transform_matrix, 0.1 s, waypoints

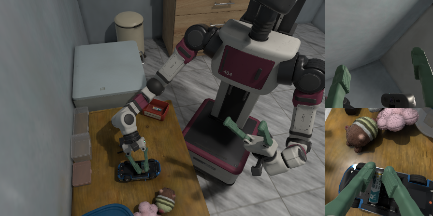R 535 -178 76, 38 63 -67, 66 -70 -28, 13. L 390 86 413, 18 -66 73, 22 75 62, 100. Camera 827 75 909, -56 -33 -76, -53 84 3
right matrix: 0.646 0.659 0.385 0.535 0.334 -0.698 0.634 -0.178 0.686 -0.281 -0.671 0.076; gripper: 0.013
left matrix: 0.959 0.222 0.177 0.390 -0.052 0.750 -0.659 0.086 -0.280 0.622 0.731 0.413; gripper: 0.100

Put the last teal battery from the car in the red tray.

right matrix: 0.644 0.664 0.381 0.535 0.339 -0.694 0.636 -0.177 0.686 -0.280 -0.671 0.090; gripper: 0.011
left matrix: 0.959 0.222 0.178 0.390 -0.052 0.751 -0.659 0.086 -0.280 0.622 0.731 0.413
